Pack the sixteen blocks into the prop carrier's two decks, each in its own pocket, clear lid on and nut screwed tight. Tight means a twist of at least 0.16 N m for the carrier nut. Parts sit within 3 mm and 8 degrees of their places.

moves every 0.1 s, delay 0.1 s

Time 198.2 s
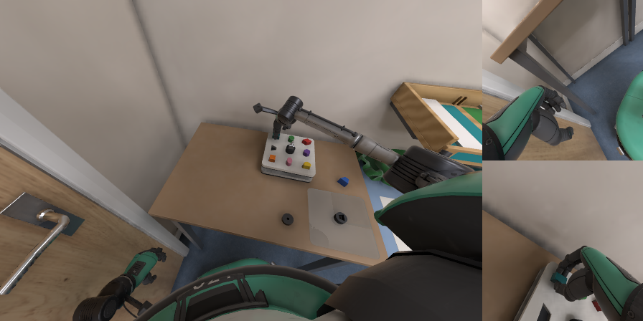C551 R545620387498600500526500597015t515530625i523560626m506561626r490542556l478542551e598567300 L432678270500600500479500402040t515481625i521426625m504426625r488425622l473423609e423585176

R500494500t500496500i500505500m500505500r500500503l500499503
R500488500t500498500i500504500r500499504
R500483500r500498508l501498506
R500482499l500499503e504491503
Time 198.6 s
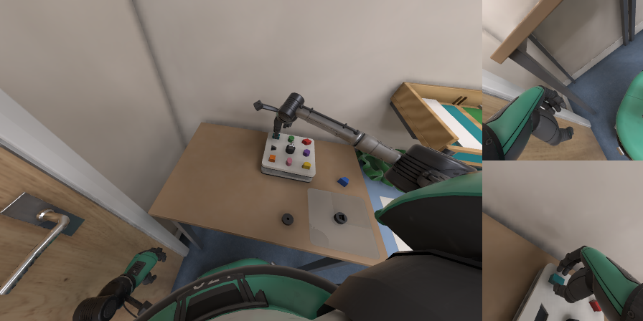C551 R545617387498600500526500597023t515527625i523565626m506565626r490541559l478541553e598567300 L432678270500600500479500402040t515481625i521426625m504426625r488425622l473423609e423585176

R500487500e503493502
Rr500500502l500500502
Rr500500502
hold
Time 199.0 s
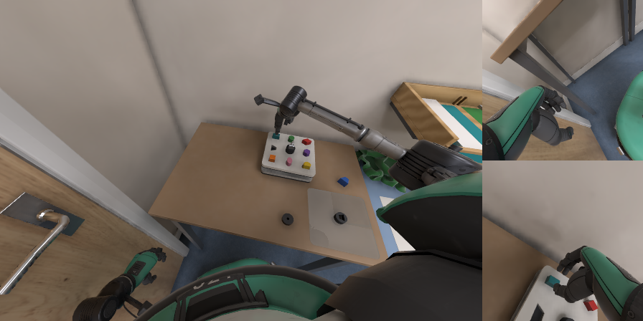C551 R545613387498600500526500597023t515527625i523565626m506566626r490540565l478540557e599564300 L432678270500600500479500402040t515481625i521426625m504426625r488425622l473423609e423585176

Rl501500502
Re496510497
Re491520493
Rt500501500e488524492
